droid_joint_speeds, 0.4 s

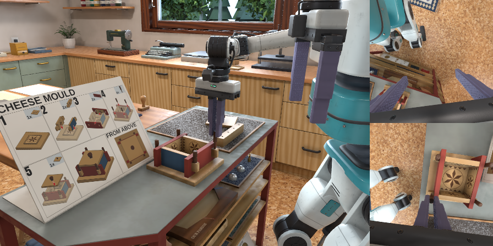R joints 77 21 -81 101 -102 96 19, 418 -46 118, 0 0 -100, 86 -50 0, 11. L joints 113 73 -77 137 -58 108 -110, 262 271 305, 0 0 -100, 0 100 0, 128. Torso joints 341. Base. Camera 446 824 462, 7 -94 -34, -100 -8 0

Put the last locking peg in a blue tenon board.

[-0.08, 0.00, -0.06, -0.02, -0.09, -0.08, -0.02, 1.00, 0.00, 0.00, 0.00, 0.00, 0.00, 0.00, 0.00, 0.00, 0.000, 0.000, 0.000, 0.000]
